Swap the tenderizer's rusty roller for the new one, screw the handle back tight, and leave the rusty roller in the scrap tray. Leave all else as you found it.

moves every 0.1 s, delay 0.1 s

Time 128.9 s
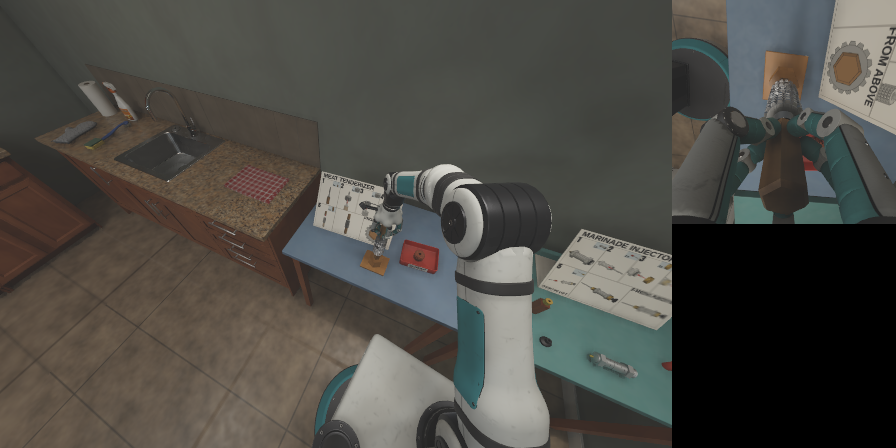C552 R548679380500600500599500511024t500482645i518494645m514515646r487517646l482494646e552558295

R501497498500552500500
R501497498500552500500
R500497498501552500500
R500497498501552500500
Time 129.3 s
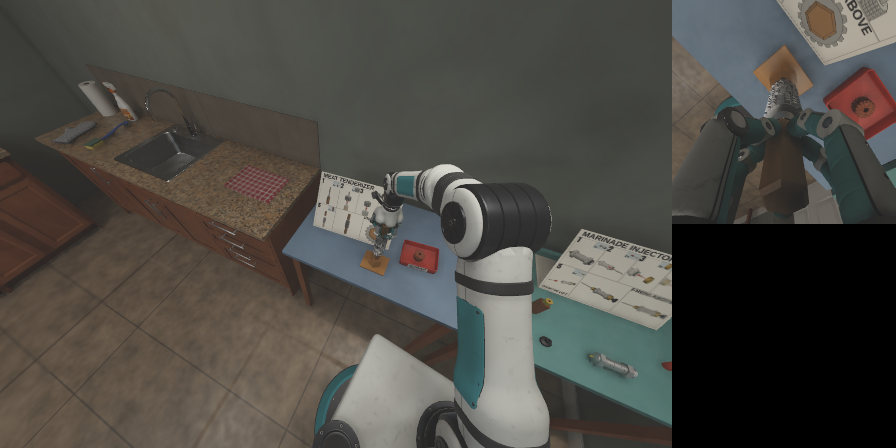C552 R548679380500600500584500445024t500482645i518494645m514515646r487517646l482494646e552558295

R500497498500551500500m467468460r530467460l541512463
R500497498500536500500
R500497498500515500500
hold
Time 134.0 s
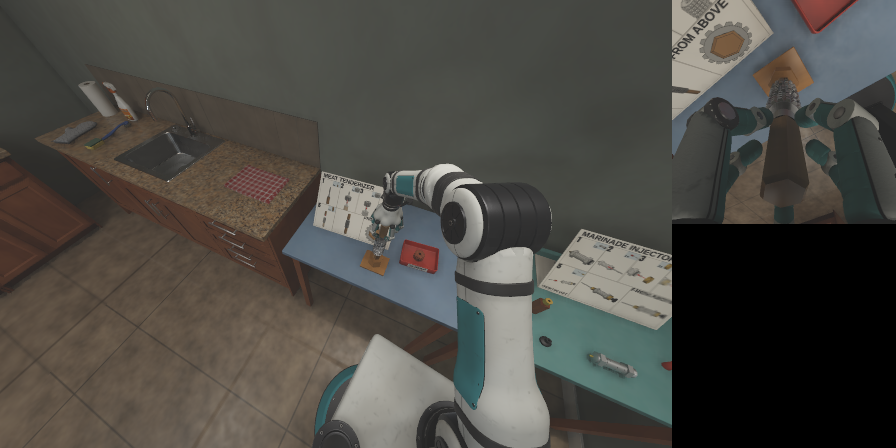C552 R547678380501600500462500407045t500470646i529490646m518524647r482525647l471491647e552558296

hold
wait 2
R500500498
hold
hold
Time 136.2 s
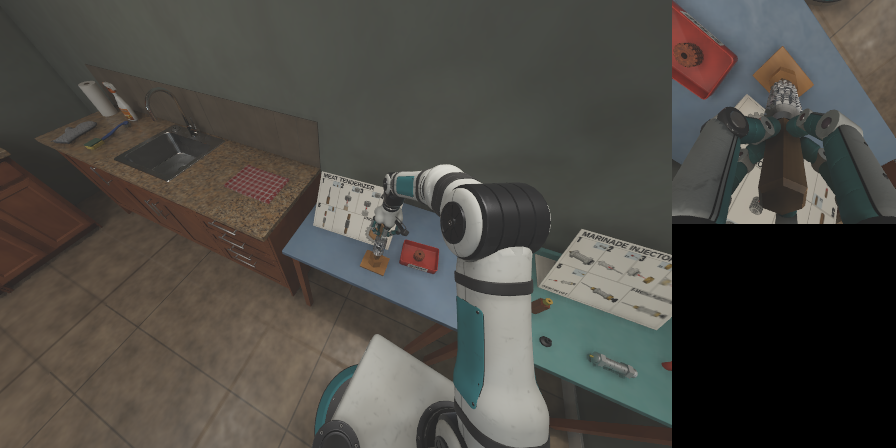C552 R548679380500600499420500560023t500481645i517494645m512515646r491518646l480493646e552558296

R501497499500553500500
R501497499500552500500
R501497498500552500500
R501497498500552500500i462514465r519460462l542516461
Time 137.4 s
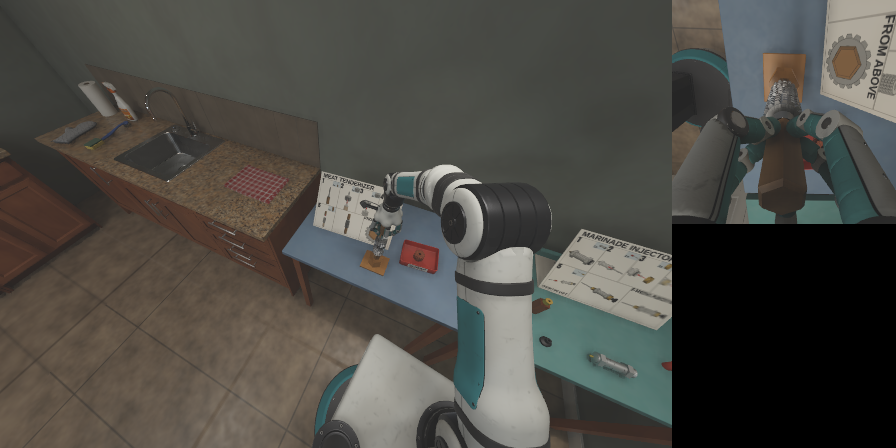C552 R548679380500600500600500501023t500481645i517494645m511515646r491518646l480493646e552558296

R501497498500552500500t500531477i463514466m475466464r518458461l542517460
R500497498500552500500
R500497498500552500500
R500497498501552500500
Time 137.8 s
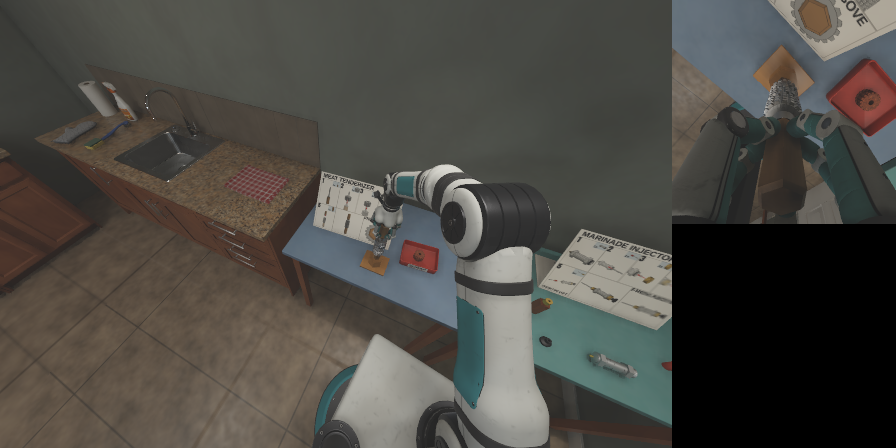C552 R548679380500600500578500437023t500481645i517494645m511515646r490518646l480493646e552558296

R500497499501551500500r518458461l542518459
R500497499500536500500
R500497499500515500500
Rt500528480i467512472m477469470r514460466l539517465
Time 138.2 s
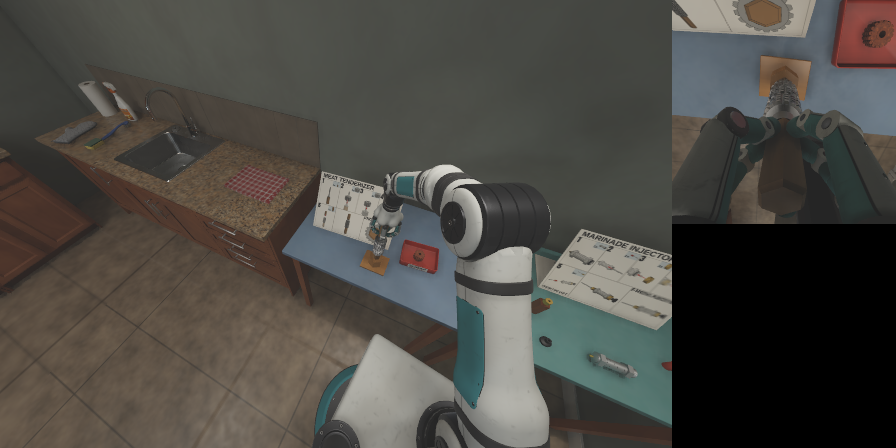C552 R548679380500600500526500404023t500481645i517494645m511515646r490518646l480493646e552558296

Rt500523485i473510480m481475478r510464475l533516474
R500497498500500500500m481475479l534516473
Rl534517473
Rt500516491i482507488m487483487r509474483l524512484
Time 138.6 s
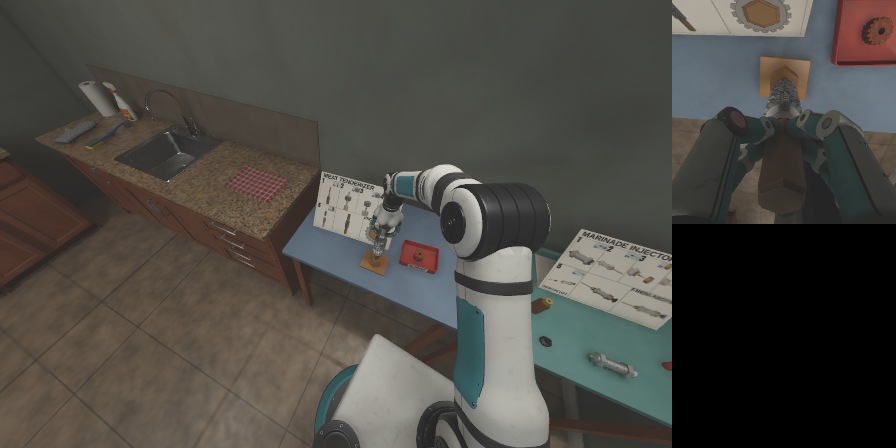C552 R548679380500600500526500403023t500481646i517494645m511515646r490518646l480492646e552558296

R501498498500498500500t500504498i495502498m497495498r502493497l506503497
R501498498500497500500t500499500i500499500m501500500r501500500l500500499
R501498498501497500500i501500500r500500499l500500499
R500498498501495500500t500500499m501500499r500500499l500501499
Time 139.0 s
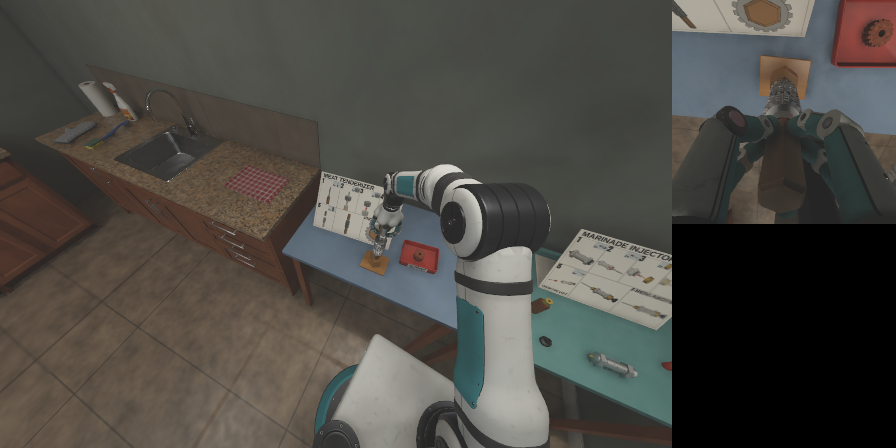C552 R548679380500600500529500404027t500479646i519494646m512517647r489520647l478491647e552558296

R500499498500488500500t500500499i500500499m500500499r500500499
R500499498500478500500t500497499i503499499m501503499r498502499l497500499
R500499498500464500500t500491500i509496500m505507500r494505500l493499500
R501499498500453500500t500490501i511496500m506508500r494505500l492499500
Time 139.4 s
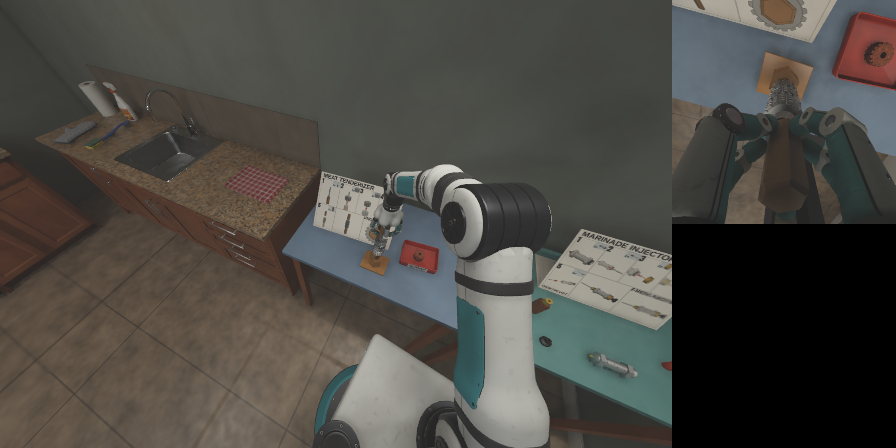C552 R548679380500600500553500415031t500477645i521494646m513518646r488521646l476491646e552558296

R501499498500448500500t500494501i507497501m504506501r495503501l495500501
R501499499500448500500t500499501i503499501m502502501
R500498499500448500500l501500500
R500498498500448500500l501500500
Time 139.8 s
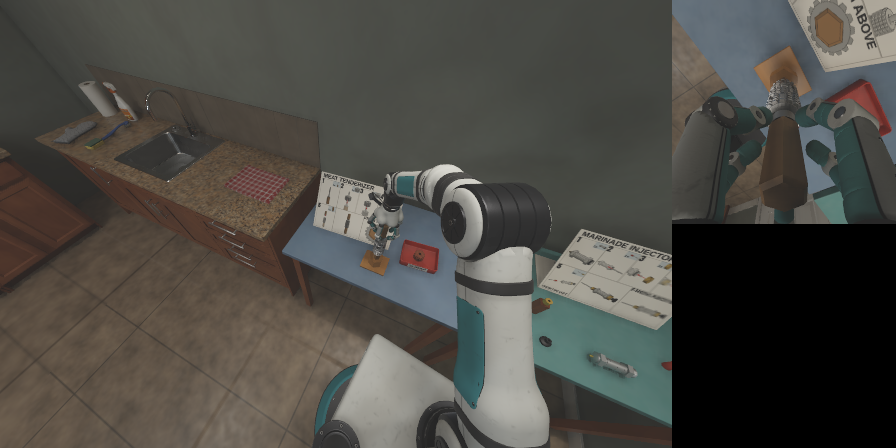C552 R548679380500600500599500487045t500470647i529490647m518525647r482525647l470491647e552558296

R500499498500448500500
R500499498500448500500
R500499498500448500500
R501499498500448500500
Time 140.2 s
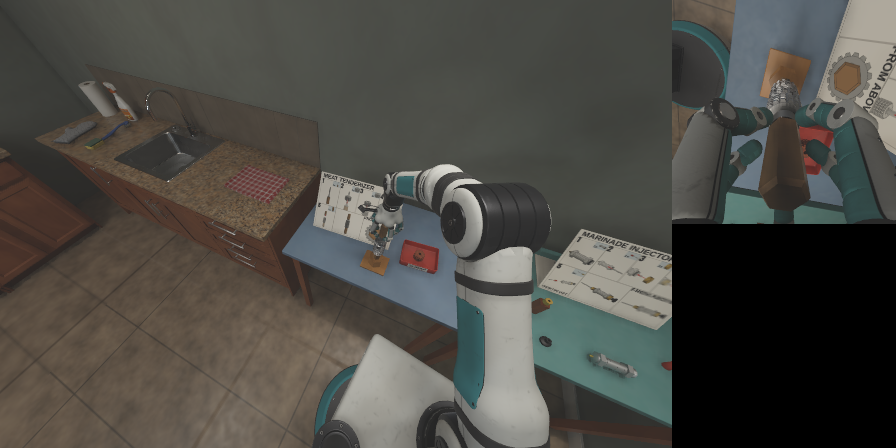C552 R548679380500600500585500553045t500470647i529490647m518524647r482525647l471490647e552558296

R501499499500448500500
R500499499500448500500
R500498499500448500500
R500498499500448500500
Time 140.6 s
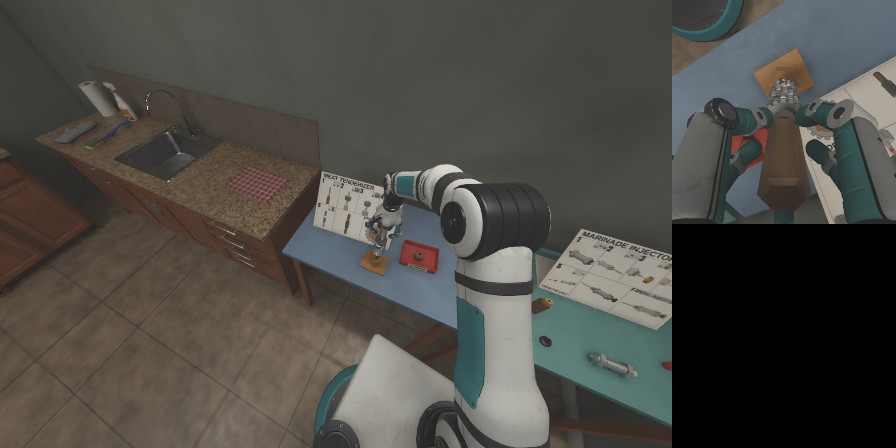C552 R548679380500600500521500598045t500470647i529490647m518524647r482525647l471490647e552558296

R501498499500448500500
R500499498500448500500
R500499498500448500500
R500499498500448500500
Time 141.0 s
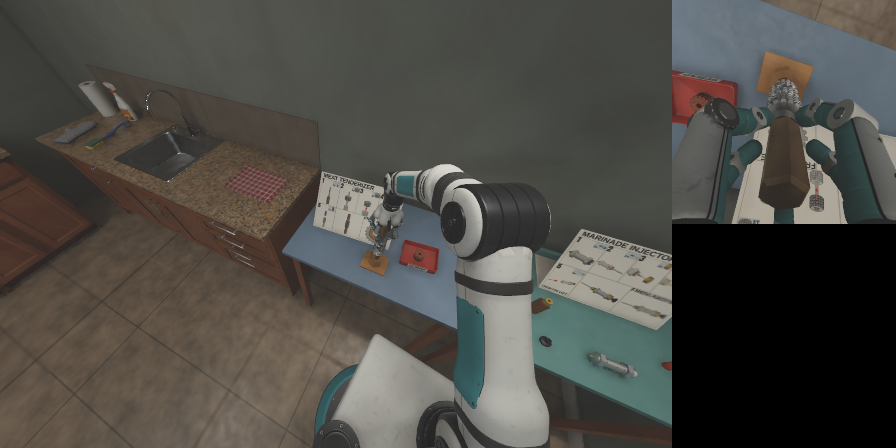C552 R548679380500600500445500584045t500470647i529490647m518524647r482525647l471490647e552558296

R501499498500448500500
R501499498500448500500
R501499498500449500500
R500499498500449500500
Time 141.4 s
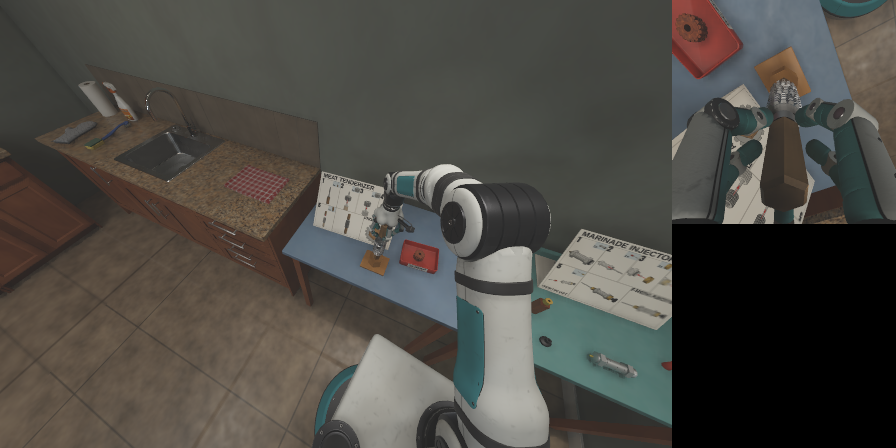C552 R548679380500600499402500519045t500470647i529490647m518524647r482525647l471490647e552558296

R500499499500448500500
R500499499500448500500
R500499498500448500500
R500498498501448500500
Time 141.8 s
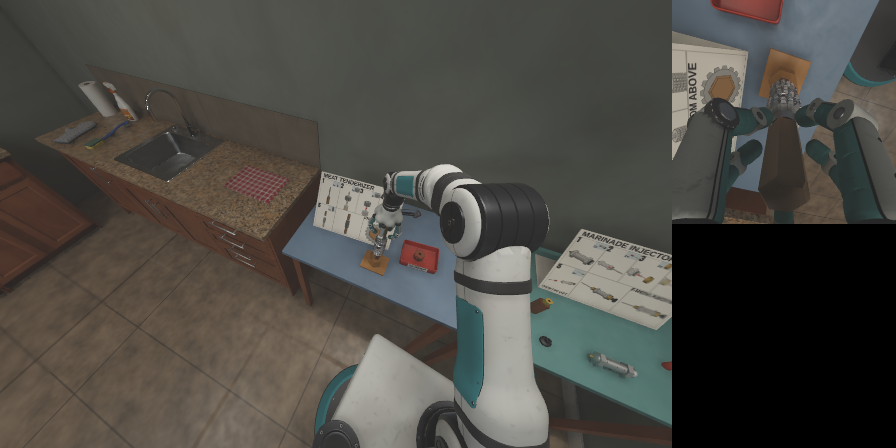C552 R548679380500600499417500444045t500470647i529490647m518524647r482525647l471490647e552559296

R501498498501450500500
R501499498500468500500
R501499498500488500500
hold
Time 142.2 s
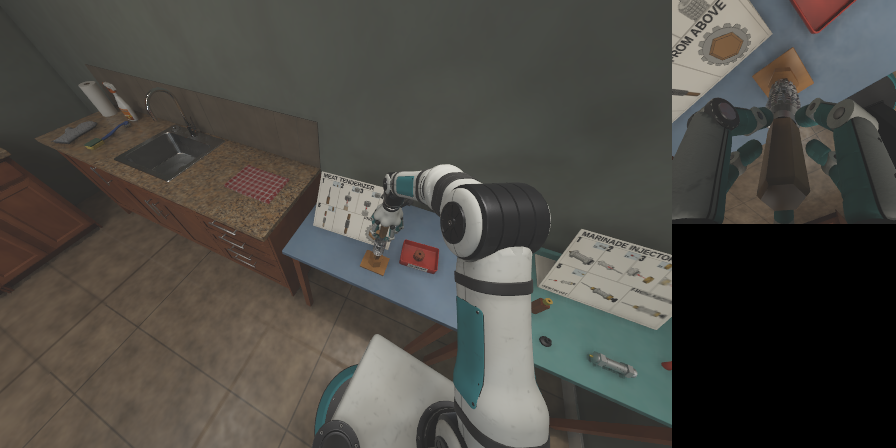C552 R548679380501600500462500408045t500470647i529490647m518524647r482525647l471490647e552558296

hold
R500499499500502500500t500502500i499501500m498498500r501498500l502501500
R500499499500504500500t500505500i495502500m496496500r503495500l505502500
R500499498500504500500t500508500i492503500m495493500r505493500l508503500
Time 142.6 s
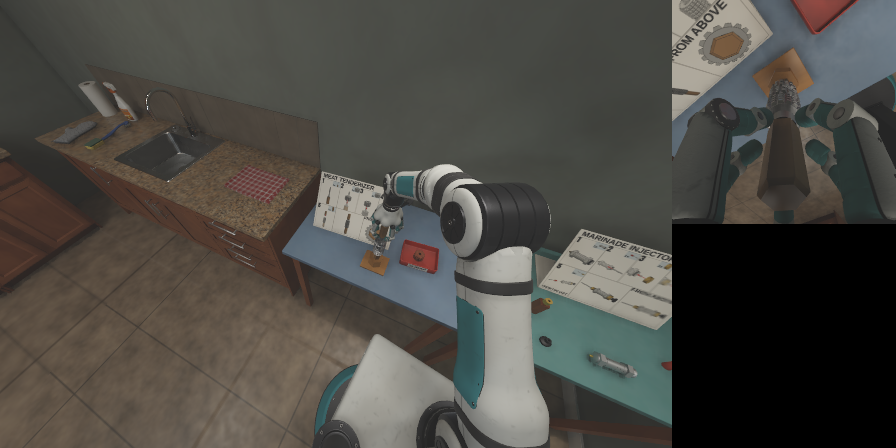C552 R548679380501600500460500408041t500472647i528491647m517523647r483523647l473491647e552558296

R500499498500505500500t500510500i490503500m494491500r507491500l510503500
R500499498500510500500t500505500i495502500m496495500r504495500l505502500
R500499498500519500500t500499499i494502499l503501499
R500499498500533500500t500508496i490503495m493491494r506491494l511503494
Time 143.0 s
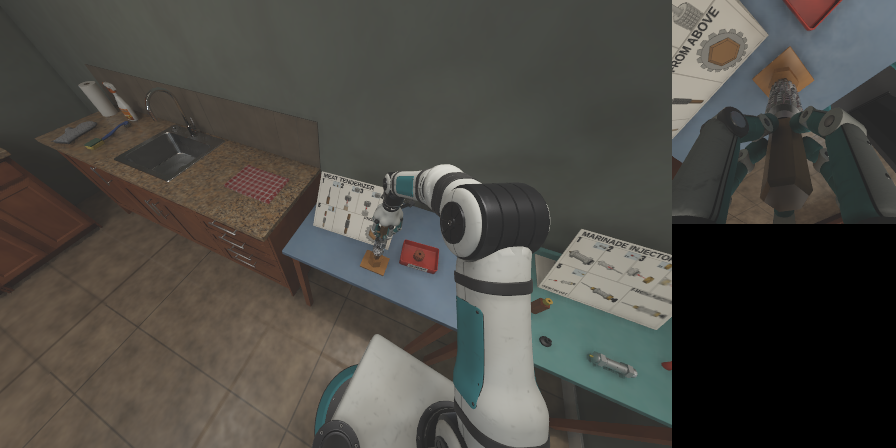C552 R548679380501600500449500414029t500478648i521493647m513518648r487518648l478493648e552558296

R500499499500546500500t500521488i474508483m483477482r516476482l528508482
R501499499501551500500t500532479i462512468m476467467r523466467l541512467
R501498498501552500500t500534475i459514462m474465461r525463461l545512460
R500497498500552500500i460513464m474466463r524464462l544509461
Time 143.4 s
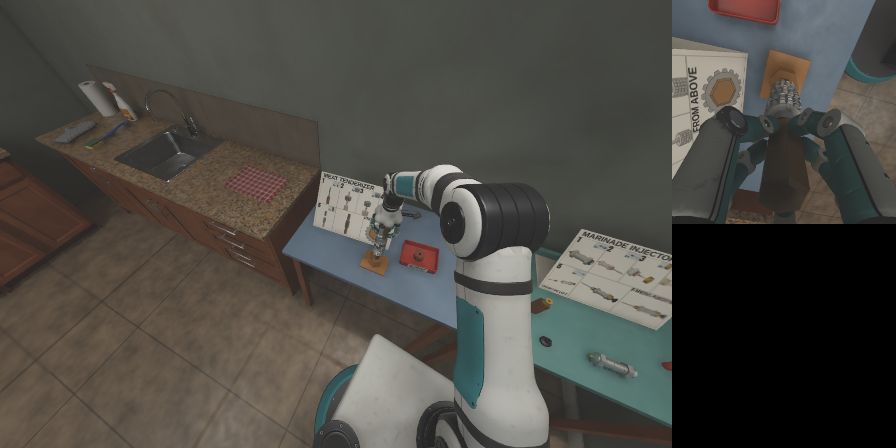C552 R548679380500600500406500466023t500479646i518494646m511515646r489516646l480497646e552558296

R500497499500552500500l544505463
R500497499500552500500r523464463l544504463
R501497498500552500500t500533476i461514464l544503462
R501497498500552500500
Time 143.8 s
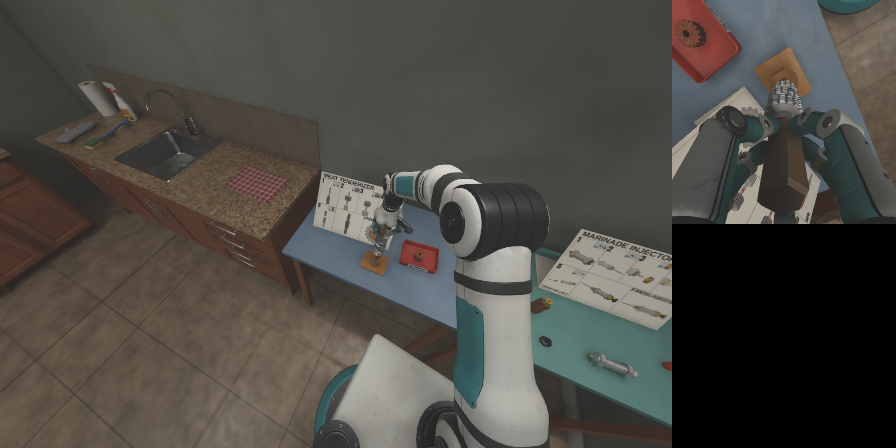C552 R548679380500600499410501543023t500479646i518494645m511514646r490516646l480498646e552558296

R501497498500552500500
R501497498500552500500r523464463l545502462
R501497498501552500500
R500497498501553500500
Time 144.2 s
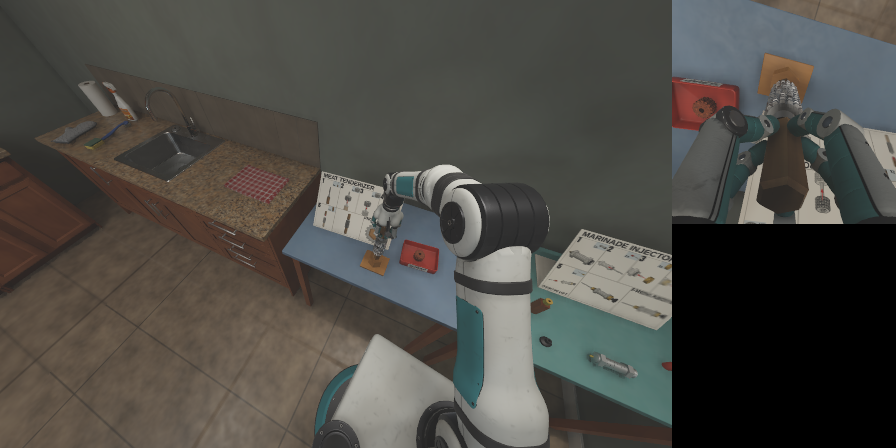C552 R548680380500600499467501594023t500479646i518494645m511514646r489516646l480497646e552558296

R500497498500553501500
R501497499500552501500m474467464l545501461
R501497499500552500500
R500497498500552500500
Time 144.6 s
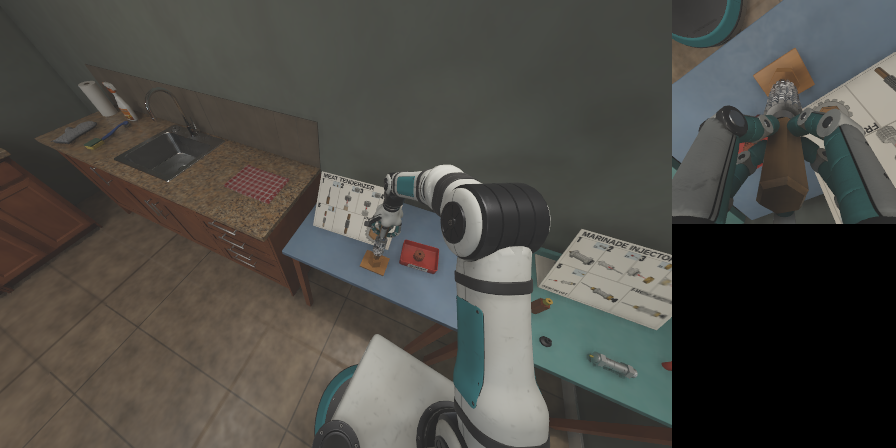C552 R548680380500600499554501584023t500479646i518494645m511514646r489516646l480497646e552559296

R499497498501552500500m475468465r522464464l546500461
R500497498501552500500
R500497498500552500500
R500497499500552500500
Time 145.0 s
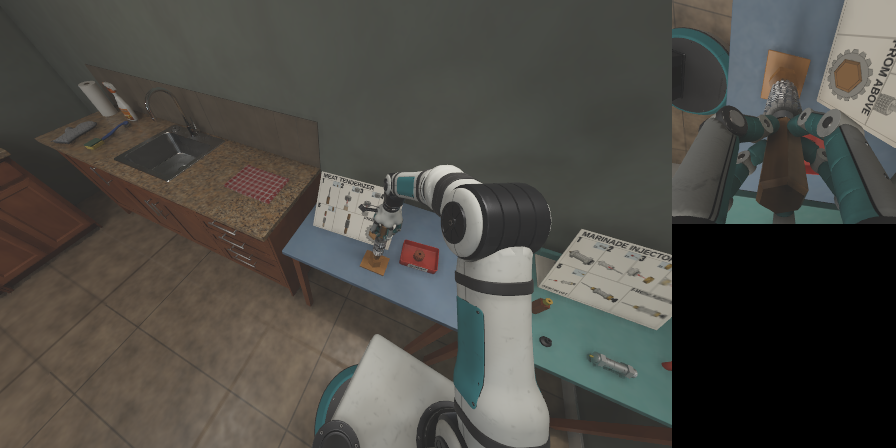C552 R548680380499600500595500531023t500479646i518494645m511515646r489515646l480496646e552558296

R500497499500552500500
R501497499500552499500i461514464m475468466l546499461
R501497498500552499500
R500497498501552500500
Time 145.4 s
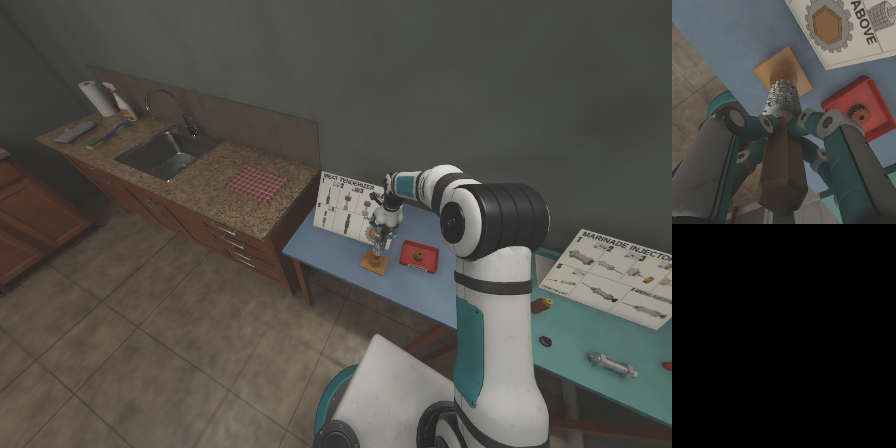C552 R548680380500600500584500445023t500479646i518494645m510515646r488515646l479495646e552559296

R500497498501552500500
R500497498500551499500
R500497498500536499500t500534475i462513465m477468467r524466465l547500460
R500497498500515500500
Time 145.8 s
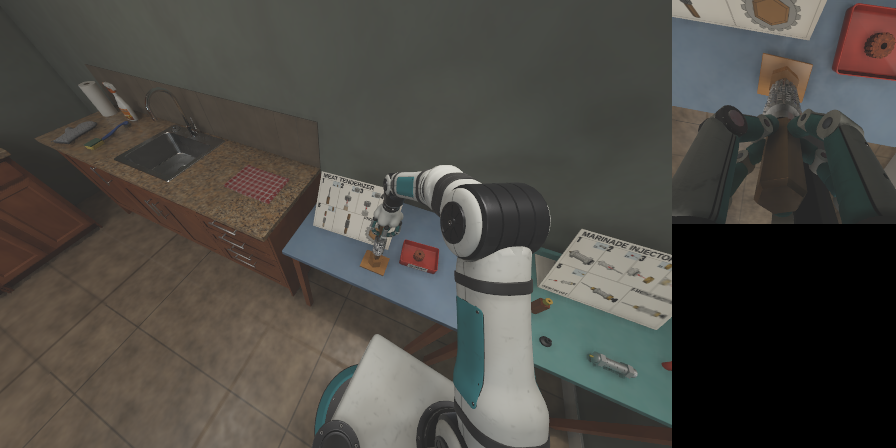C552 R548680380500600500533500405023t500479646i518495645m509515645r487514646l479495646e552558296

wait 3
Rt499535475i461513465m478468468
R500496498
R500495498
hold
Rt499535475m478469469r525467466l548499459
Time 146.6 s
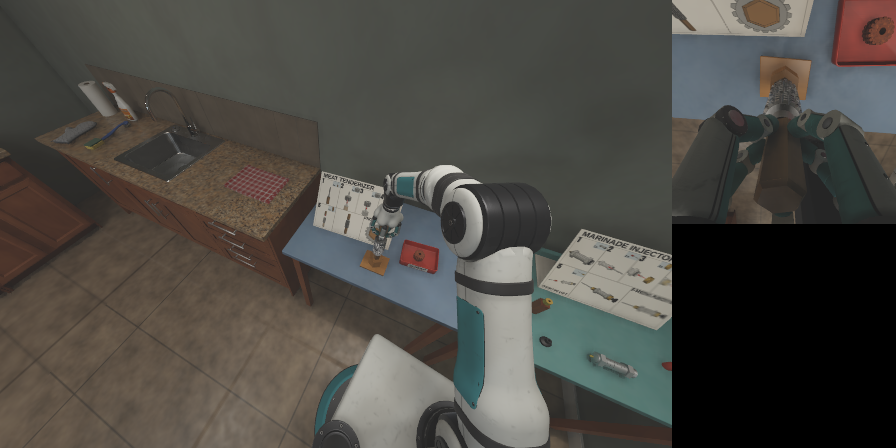C552 R548680380500600500526500404023t500478646i518495645m509515645r487515646l479494646e552558295

hold
Rt499532478i464511469m480471473r523469470l546502461
Rt500516492i481506489m490485490r511484489l523503488
R501495499500498500500t500499500i499500500m499500500r500499500l501500500
R501496499500497500500i501500500m500501500r499500500l500499500
R501497498500496500500r500500499l500499499
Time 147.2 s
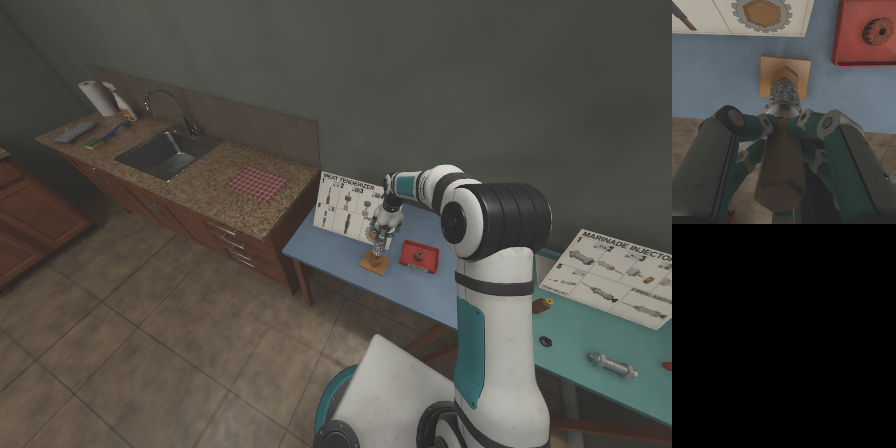C552 R548679380500600500528500404025t500477647i518494646m510515646r487515647l478495647e552558295

R500498498500491500500t500500499i500500499m500500499r500500499
R500499498500484500500t500499499i501500499m501501499r500501499l500499499
R500500498500471500500t500495499i506498499m505505499r497505499l496498499
R501500498500457500500t500493499i509496500m508509500r495508499l494497499
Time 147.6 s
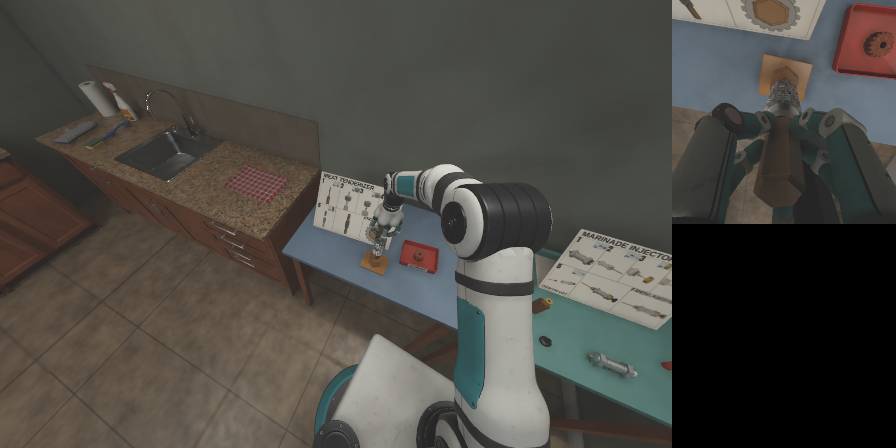C552 R548679380500600500547500412029t500474647i521494646m510517646r485517646l476494647e552558296

R501499498500450500500t500494500i510496501m507507501r496507500l495497500
R500499498500449500500t500498500i505498501m504504501r498504501
R500499498500448500500t500501501r500502501
R500499498500448500500
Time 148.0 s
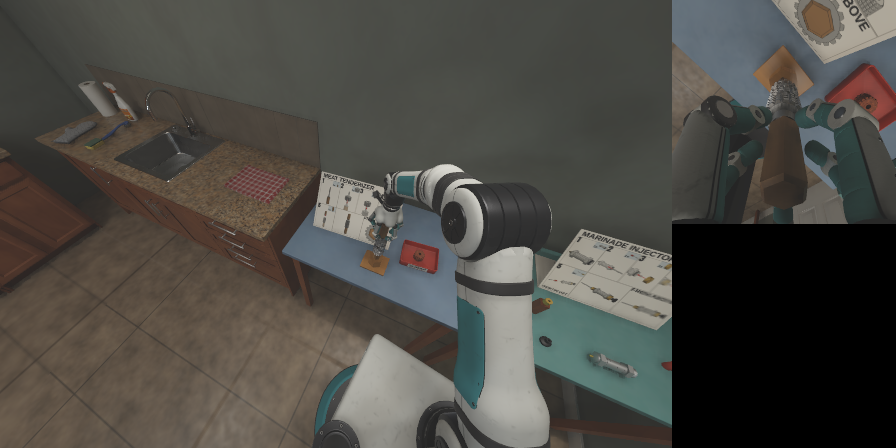C552 R548679380500600500594500467045t500469646i529491646m517524646r482524646l471491646e552558296

R501498498500448500500
R501498498500448500500
R500499499500448500500
R500499499500448500500
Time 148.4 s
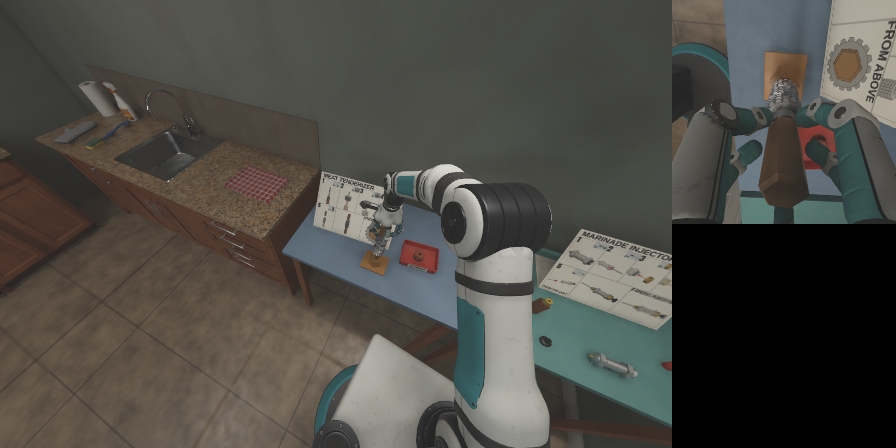C552 R548679380500600500593500536044t500470647i529491646m517524646r482525647l471491646e552558296

R500499498500448500500
R501499498500448500500
R501499498500448500500
R500499498500448501500
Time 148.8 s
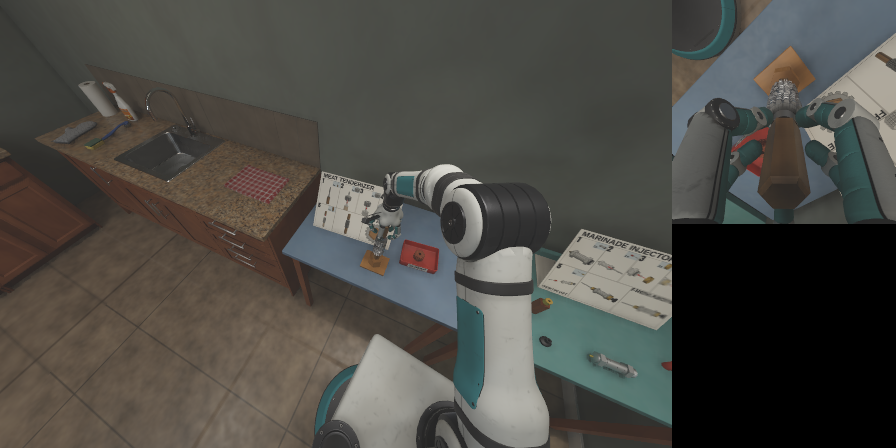C552 R548679380500600500531500595044t500470647i529491646m517524646r482525647l471491646e552558296

R500498498500448501500
R500498499500448500500
R500498499500448499500
R500499498500448500500
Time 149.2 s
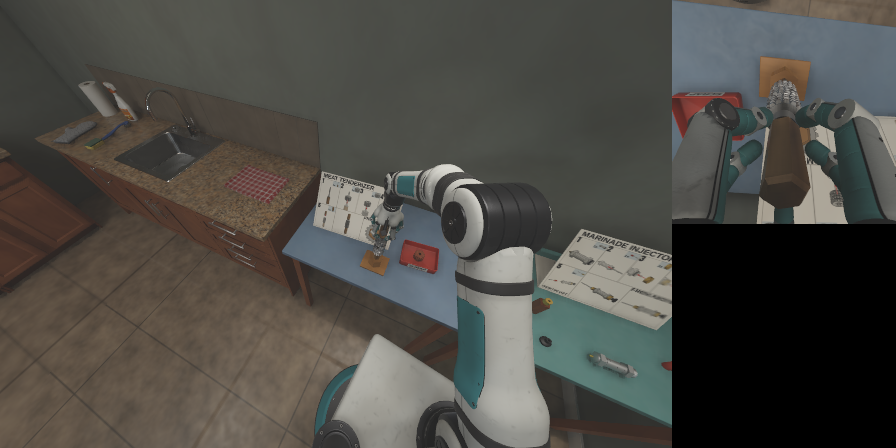C552 R548679380499600500463500593044t500470647i529491646m517524646r482525647l471491646e552558296

R500499498500449500500
R501499498500449500500
R500499498500448500500
R500499499500448500500
